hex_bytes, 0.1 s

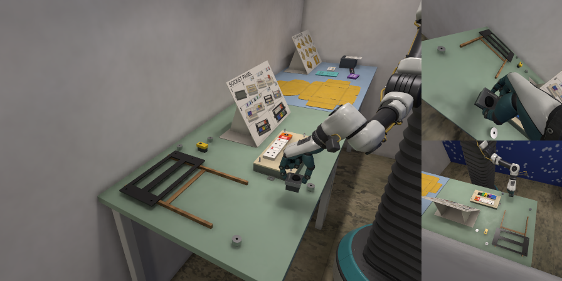R 228 502 660, 0 100 -2, -91 1 42, 24, tips 15 20 124, 14 73 125, 7 45 64, -10 42 56, -22 41 51. Base. Camera 599, -2 48 87, 100 4 0

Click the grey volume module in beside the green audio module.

7318417C080D830872E82800800800800800800800800800800800800800800800800800800
